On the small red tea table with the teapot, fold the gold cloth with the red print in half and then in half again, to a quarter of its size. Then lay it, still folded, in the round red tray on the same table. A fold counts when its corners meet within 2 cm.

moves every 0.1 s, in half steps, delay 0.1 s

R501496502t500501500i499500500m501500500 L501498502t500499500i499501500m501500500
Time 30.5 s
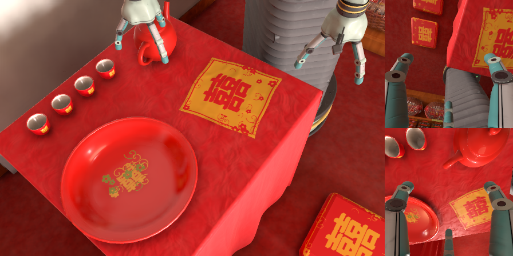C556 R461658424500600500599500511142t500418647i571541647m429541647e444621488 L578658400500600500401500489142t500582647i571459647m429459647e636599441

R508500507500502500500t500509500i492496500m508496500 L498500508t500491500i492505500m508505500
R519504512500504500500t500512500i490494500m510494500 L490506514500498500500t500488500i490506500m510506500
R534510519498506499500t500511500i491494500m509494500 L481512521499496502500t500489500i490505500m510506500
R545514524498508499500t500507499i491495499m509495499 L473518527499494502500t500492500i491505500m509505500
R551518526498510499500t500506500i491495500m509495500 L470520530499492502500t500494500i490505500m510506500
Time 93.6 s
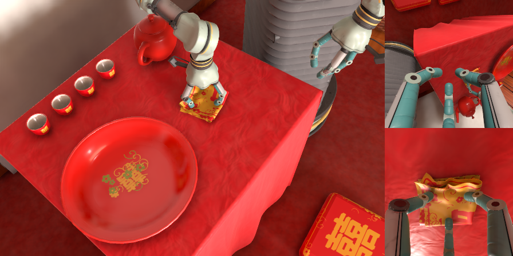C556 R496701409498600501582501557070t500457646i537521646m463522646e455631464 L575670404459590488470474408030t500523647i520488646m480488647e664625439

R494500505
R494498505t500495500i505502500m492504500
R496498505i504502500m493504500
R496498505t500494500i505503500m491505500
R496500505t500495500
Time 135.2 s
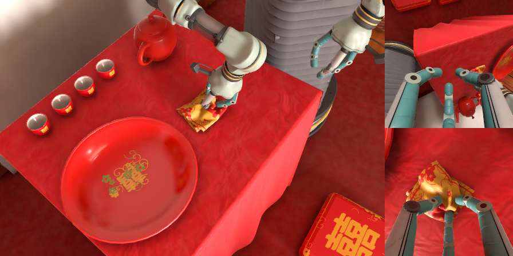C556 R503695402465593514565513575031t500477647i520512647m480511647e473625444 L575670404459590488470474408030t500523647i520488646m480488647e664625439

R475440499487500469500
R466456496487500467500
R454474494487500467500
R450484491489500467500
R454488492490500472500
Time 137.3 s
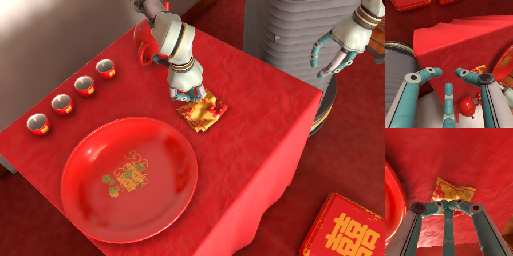C556 R488687399506599512590489541000t500491643i506503642m494503643e459628458 L575670404459590488470474408030t500523647i520488646m480488647e664625439

R492506500514540496500t500496503i506504504m495504504
R492506500513540498500m497502502
R492506500513540498500
R494506500513540498500
R494506500513540498500
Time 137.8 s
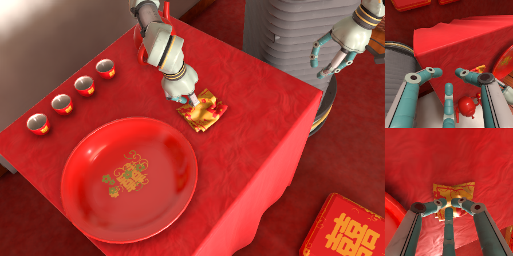C556 R486689399514597520598484510011t500486647i512507647m488507647e461630456 L575670404459590488470474408030t500523647i520488646m480488647e664625439

R494504500513540498500
R494504500513540498500
R494504500514540496500
R496510501514538496500
R496526501509526499500
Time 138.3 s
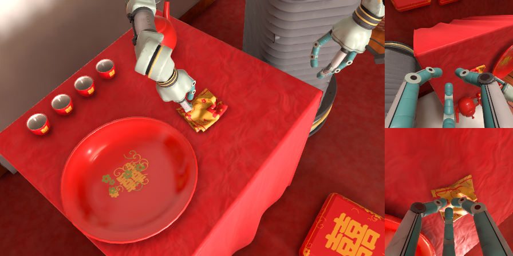C556 R484691398524594525595482474012t500486647i512507647m488507647e462633454 L575670404459590488470474408030t500523647i520488646m480488647e664625439

R499544498
R501546496500504500500
R506532494
R505514497
hold
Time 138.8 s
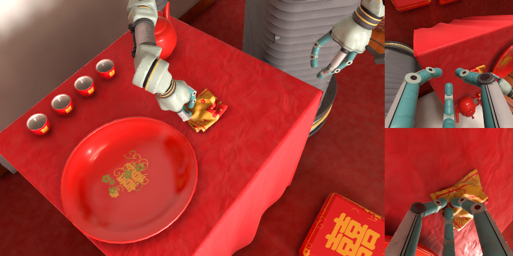C556 R484700397526593525593482468012t500486647i512507647m488507647e464637453 L575670404459590488470474408030t500523647i520488646m480488647e664625439

hold
R501496502
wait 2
R503500503m499500500
R503504503
R503506503
Rm498501501
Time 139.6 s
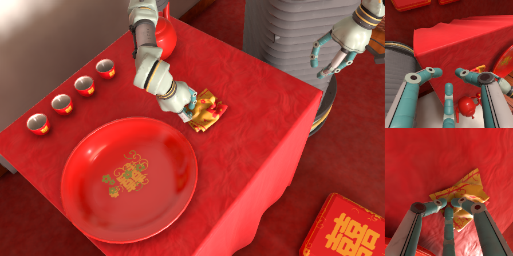C556 R485700397526593525593482468011t500486647i512507647m489506646e464637453 L575670404459590488470474408030t500523647i520488646m480488647e664625439

R504500501
R506498502t500497500i502501500m495502502
R508498500t500496500m495503502
R508498500t500495500i503502500m493504502
R510498501t500494500i503502500m492505501
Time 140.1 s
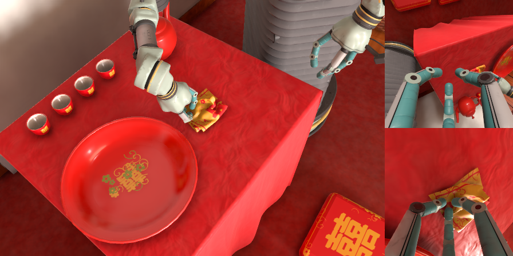C556 R485700397526593525593482468014t500484646i514508647m488506646e464638453 L575670404459590488470474408030t500523647i520488646m480488647e664625439

R510498501t500493500i503502500m490506501
R510498501t500492501i504502500m489507502
R509498499t500492501i504502500m489508502
R508498500t500492501i504502500m489507502
R508500500t500491500i505503500m488508501
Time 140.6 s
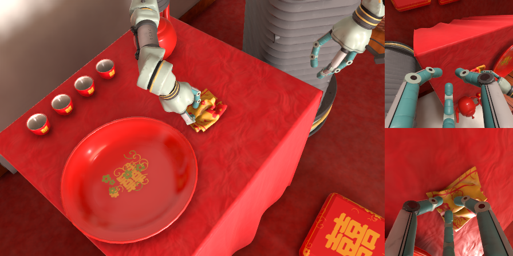C556 R487700396527593525593482468030t500476646i519511647m479512646e465638452 L575669404459590488470474408030t500523647i520488646m480488647e664625439

R508500500t500492500
R508500500t500492500i505503500m491505501
R508498500t500493501
R510498501t500492501i504503500m491505501
R511498499i503502500
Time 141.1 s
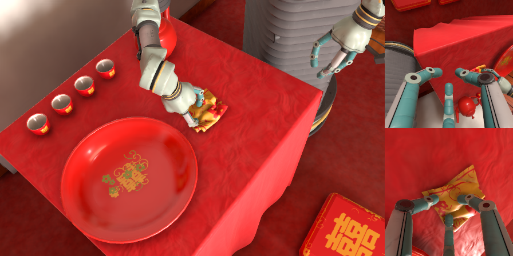C556 R488700396527593525593482468047t500468646i525514647m471517646e465638452 L575669404459590488470474408030t500523647i520488646m480488647e664625439

Rt500492501i504502500m491505501
R508500500m493504501
R508500500t500493501i504502500m492504501
R508498500
R508498500t500492501i505503500m492505501
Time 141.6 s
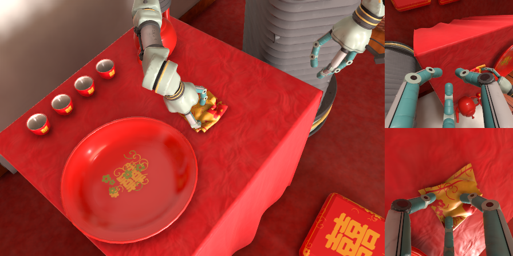C556 R490700396526593525593482468059t500461646i530517647m466519646e466638451 L575669404459590488470474408030t500523647i520488646m480488647e664625439

R508500500
R508500500t500492500i505503500m492505500
R508498500
R508498500t500492500i504502500m491505500
R508498500
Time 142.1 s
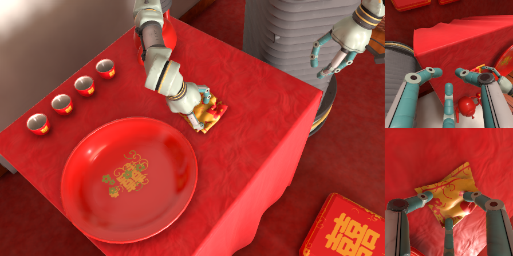C556 R491699395526593525593482468071t500455646i535520647m461522646e466638451 L575669404458590488470474408030t500523647i520488646m480488647e664625439

R508500500t500492500i504503500m491505500
R508498500i503502500m493504500
R508498500t500492500i505503500m491505500
R508498500m493504500
R508500500t500492500i505503500m493504500
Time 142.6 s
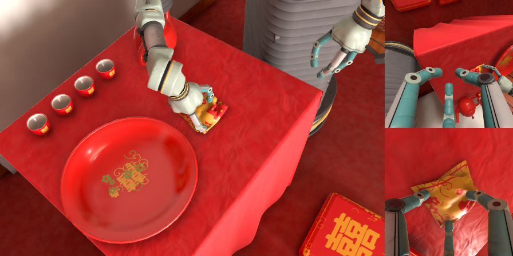C556 R493699395526593525593482468085t500449646i540523647m454527646e467638450 L575669404459590488470474408030t500523647i520488646m480488647e664625439

R508498500t500494500m495503500
R508498500t500492500i504502500m493505500
R508498500
R510500501t500492500i504502500m493505499
hold
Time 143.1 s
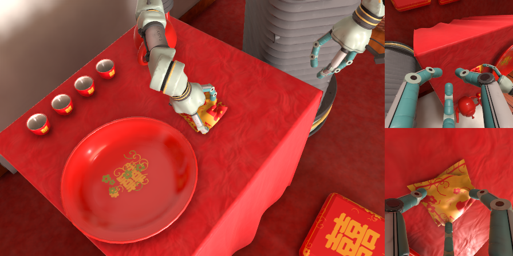C556 R494699394526593525593482468096t500443646i546526647m450528647e467638449 L575669404459590488470474408030t500523647i520488646m480488647e664625439

R504498501m501499500
Rt500498500m505497501
Rt500499500
Rt500502501i498499500
Rt500512500i488493499m512493500
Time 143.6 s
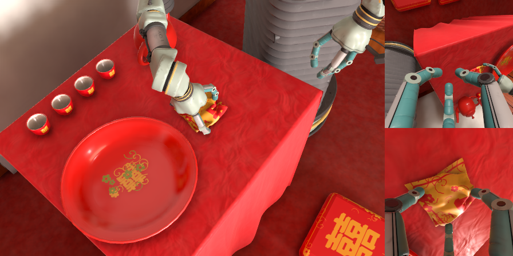C556 R495699394526593525593482468101t500439646i549528647m449529647e468637449 L575670404459590488470474408030t500523647i520488646m480488647e664625439

Rt500521499i478487497m522487498
Rt500524498i475486495m525485496
R503498503t500518497
Rt500514498i489493498m511494498
Ri496497501m504498500
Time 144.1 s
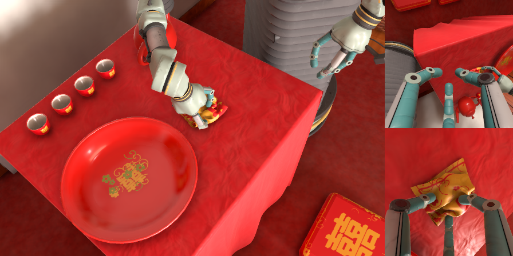C556 R495699394526593525593482468043t500466644i522513642m475514643e467638449 L575670404459590488470474408030t500523647i520488646m480488647e664625439

Rt500504501i499500502m500500501
hold
Ri501501502m498501502
Rt500500501i502501501
R501492502
R501482502t500499501i503501501m499501501
R501470502t500498501i504502501m498501501
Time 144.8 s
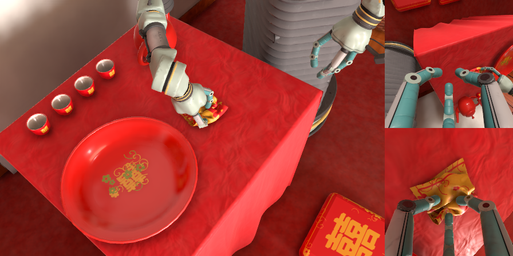C556 R495699394526593525593482468039t500472646i522513645m475514646e467637449 L575670404459590488470474408030t500523647i520488646m480488647e664625439

R501458502t500497501i505503501
R501452502
R501452502t500499500
R503462503
R503478503
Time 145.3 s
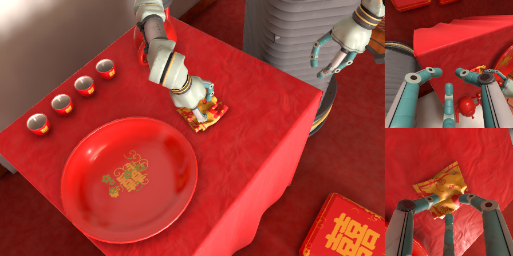C556 R495690394526593525593482468046t500469647i527516646m474515647e467633449 L575669404459590488470474408030t500523647i520488646m480488647e664625439

hold
R501496502
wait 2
L495504509505504506500
L489514515512506510500
L482524524518510516500
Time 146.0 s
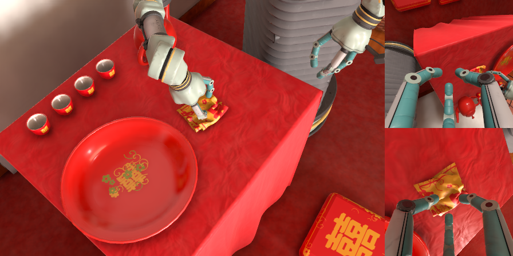C556 R495688394526593525593482468046t500469646i527516646m474515647e467632449 L575670404457590490469475408030t500523647i520488646m480488647e664627438

L477530526523512520500
L474532532524514524500
L474534532526514525500
L479528527521512521500
L483520520516510515500
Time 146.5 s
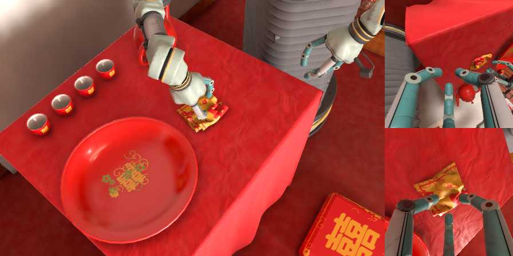C556 R495689394526593525593482468046t500469646i527516646m474515647e467632449 L569676410445583508464485408030t500523647i520488646m480488647e664637438

L492510512
L496504507
L501498504
hold
hold
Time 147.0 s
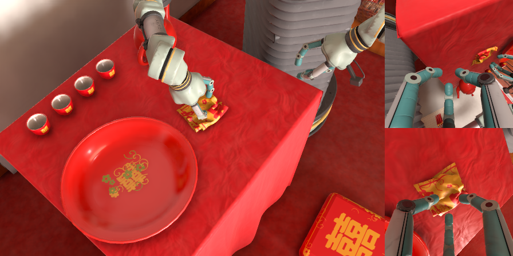C556 R495689394526593525593482468046t500469646i527516646m474515647e467632449 L567679413440578517461489409030t500523647i520488646m480488647e663643439

R519500508496506507500t500504500i497498500m503498500
R536504513489514515500t500512500i490494500m510494500
R553506518485520521500t500512500m510494500
R559506520483522522500t500512500i490494500m511494500
R557510520481522521500t500503499i496498499m505497498
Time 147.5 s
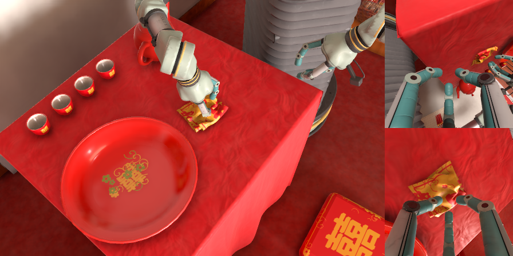C556 R501690396520597517592488461025t500481647i519511646m482510647e464634452 L567679413440578516461489409030t500523647i520488646m480488647e663643439

R549520519483520520500t500513494i484491492m516491491
R530536518490514514500t500501500i497498500m501499500
R512548516496508505500t500510496i488493494m511493494
R499544516t500497503i504502504m495503504
R493528515t500504498i494497497m505497497
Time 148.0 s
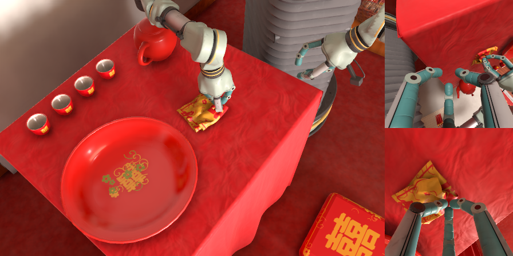C556 R508697399510599507588495452000t500491643i507504643m493503642e463639454 L567679413440578516461489409030t500523647i520488646m480488647e663643439

R496510511t500512493i484491489m516491489
Rt500496502i504502502m496503503
Ri506504504
hold
hold
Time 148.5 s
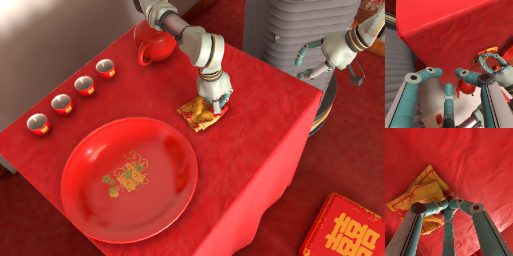C556 R507700400510599507587494452006t500488645i509505645m491505645e462640455 L567679413440578516461489409030t500523647i520488646m480488647e663643439

R501500502
R501504502
R501506502
hold
R501502502i502502501
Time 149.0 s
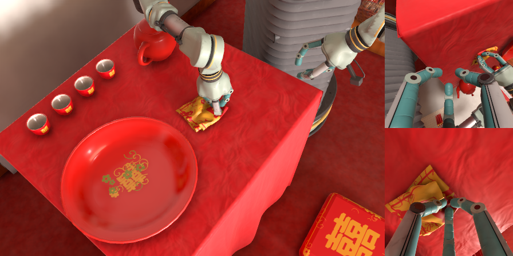C556 R507701400510599507587494452011t500486646i511505646m488507647e462640455 L567679413440578516461489409030t500523647i520488646m480488647e663643439

R503498505i501501501
R502498507t500497500i503502500m497502500
R501498509t500496500m496502500
R501498511t500493500i504502500m494503500
R501498511t500494501m494503501
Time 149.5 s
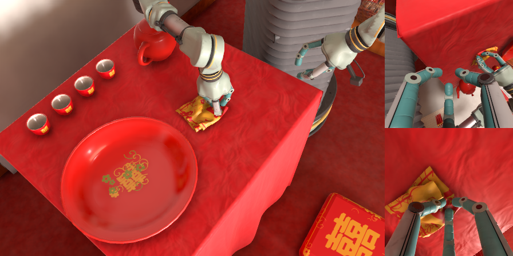C556 R507701401510599507587494452018t500483646i514508646m485509646e461640456 L567679413440578516461489409030t500523647i520488646m480488647e663643439

R501498511t500492501i504502500m493504501
R501500509t500493501i503502500m494503501
R501500509t500491501i504503500m492504501
R501500509t500491501i503502500m493504500
R501498509t500490501i504502500m491506501
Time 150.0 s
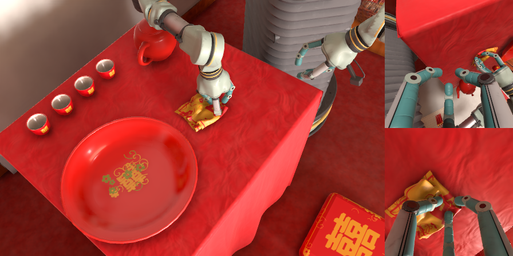C556 R507701403510599507588494452030t500477646i519511647m480511646e461640457 L567679413440578516461489409030t500523647i520488646m480488647e663643439

R501498511t500491501i503502500m492505501
R501498509t500490501i505502500m491506501
R501500511
R501500509t500491501i504503500m492506501
R500500508i503502500
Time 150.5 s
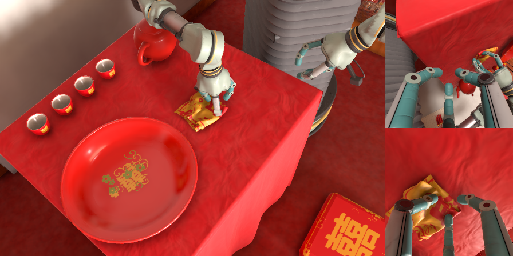C556 R507701405510599506588494452049t500466646i525514647m471516646e460640458 L567679413440578516461489409030t500523647i520488646m480488647e663643439

R500500508t500493501i504503500m492505501
R499500510
R501500511t500492501i504502500m492506501
R501500509m493505501
R501500509t500492500i504502500m492505500
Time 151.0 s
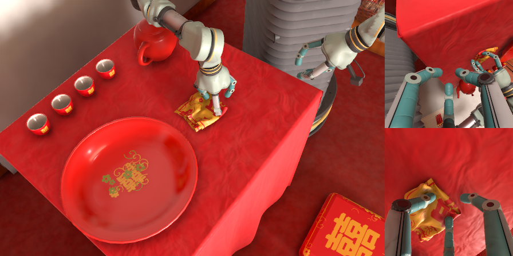C556 R507701406510599506588494452060t500460647i530517647m466520646e459640459 L567679413440578516461489409030t500523647i520488646m480488647e663643439

R501500509t500493500
R501500509t500492500i505503500m492505500
R501498509
R501500511t500492500i505503500m493504501
R501500511i503502500
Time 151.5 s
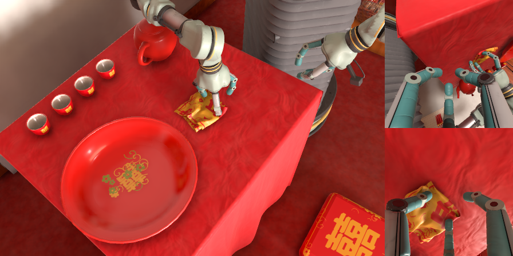C556 R507701408510599506588494452074t500454646i536521647m459523646e458640460 L567679413440578516461489409030t500523647i520488646m480488647e663643439

R499500510t500492500i504502500m493504501
R499500510
R500500508t500490500i504503500m492506500
Ri503502500
Rm495503500
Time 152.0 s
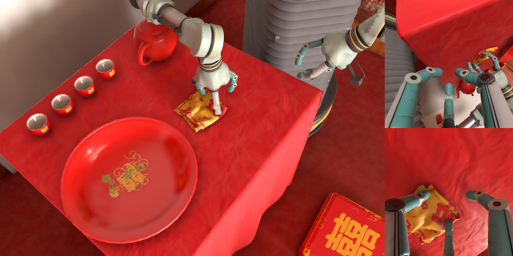C556 R507700409510599506588494452085t500448646i541524647m455526646e458640461 L567679413440578516461489409030t500523647i520488646m480488647e663643439

Rt500498501i497498500m499501500
Rt500509500i488493498m512493499
R501500504t500518498i478487495m523487496
Rt500522496i476486493m526485494
Rt500516497i485491496m517490496
R502490501t500506499i495497499m506497499
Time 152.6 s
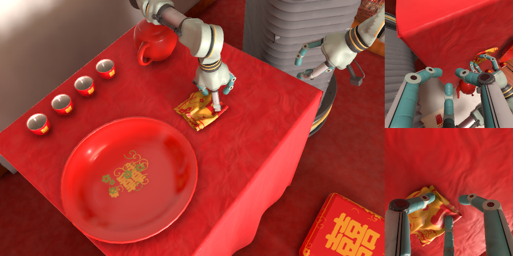C556 R507701409510599507587494452038t500468644i519511641m477513642e457640461 L567679413440578517461489409030t500523647i520488646m480488647e662643439

R502482501t500496502i508504504m494503503
R502470501t500488503i518510505m485509504
R501460502t500486503i520512505m483510504
R501454502i514508502m488507502
R501458502
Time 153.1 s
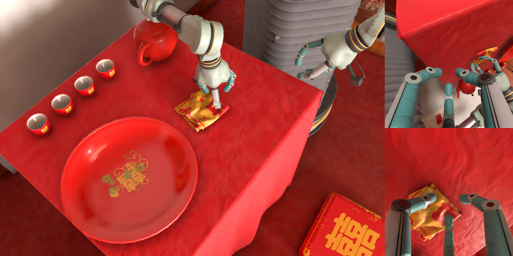C556 R507697409510599507587494452059t500460646i531518646m468519646e457639461 L567679413440578516461489409030t500523647i520488646m480488647e663643439

R503466503t500499500
R501472502
R502480501
hold
R501494502
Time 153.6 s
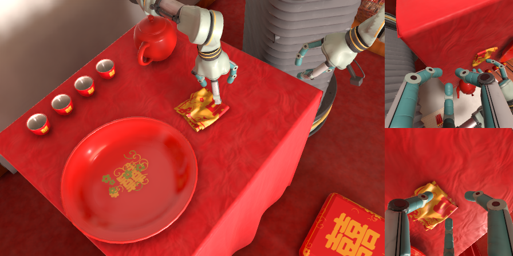C556 R507690409510599507587494452071t500456647i538522647m462522646e457636461 L567679413440578516461489409030t500523647i520488646m480488647e663643439

R501496502
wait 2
R491498501498490501500t500505500i496498500m504498500
R479498502495482503500
R461500503491470503500t500505500i496498500m504498500
R451500504489464503500t500504500i496498500m504497500
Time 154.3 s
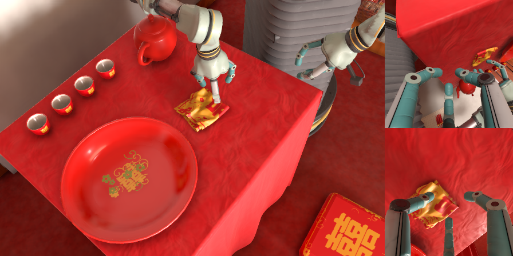C556 R504690409509599506591494458064t500461647i535520647m465520646e456635462 L567679413440578516461489409030t500523647i520488646m480488647e663643439

R445500502487460502500t500508498i490495498m509494498
R445500502489458503500t500502500i498499500m502499500
R445500502489458503500
R445500502489458503500
R445500502487460502500
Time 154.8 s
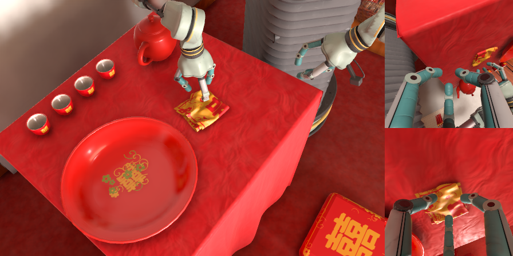C556 R492691409507600499599493489055t500465646i531518646m469518646e451634471 L567679413440578516461489409030t500523647i520488646m480488647e663643439

R447500503489460503500
R455500503491466503500
R466500502493474504500
R482498503495484503500
hold
